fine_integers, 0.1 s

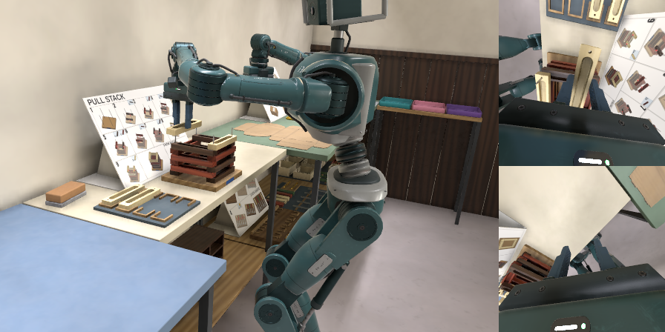R 292 -333 232, 1 -1 -100, -79 -62 0, 45. L 469 82 200, 0 1 -100, 95 -31 0, 30. Base. Camera 108 1356 493, 11 -95 -30, -99 -13 6
29202,-33270,23245,28207,-13734,129,4470,46872,8161,20019,-25352,-18450,-69,2987,0,0,0

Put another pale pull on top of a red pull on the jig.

29202,-33299,23249,28212,-13736,124,4470,46144,3030,20719,-25169,-18826,-2,1971,0,2,-1
